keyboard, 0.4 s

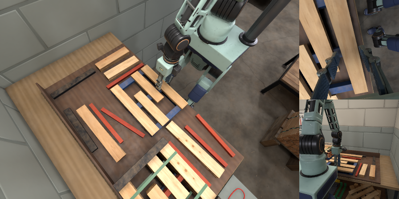R 122 633 387, 1 100 0, 73 -1 68, 53. Base. Camera 1535, 8 91 42, 100 -8 0

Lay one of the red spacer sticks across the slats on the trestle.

> a54 r33 s54 q5 x21
